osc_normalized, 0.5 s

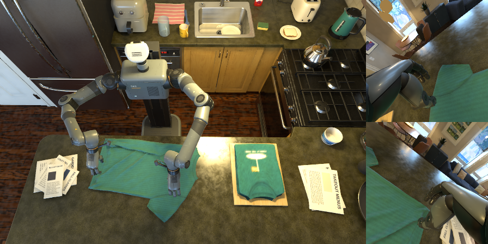R 601 -257 175, 0 0 -100, 99 -17 0, 47, tips 17 15 124, 26 79 125, 6 79 124, -13 40 67. L 723 176 174, 0 0 -100, -100 -8 0, 48, tips 17 -15 123, 26 -79 125, 6 -79 124, -15 -78 121. Base. Camera 969 248 1459, -46 -1 -89, 1 100 -1

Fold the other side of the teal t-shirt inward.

[-0.001, -0.003, -0.003, 0.000, 0.000, 0.000, 0.01, 0.000, 0.000, 0.000, 0.000, 0.000, 0.000, 0.000, 0.000, 0.000, 0.000, 0.000, 0.000, 0.002, -0.003, -0.001, 0.000, 0.000, 0.000, 0.00, 0.000, 0.000, 0.000, 0.000, 0.000, 0.000, 0.000, 0.000, 0.000, 0.000, 0.000, 0.000, 0.555, -0.035, -0.209]
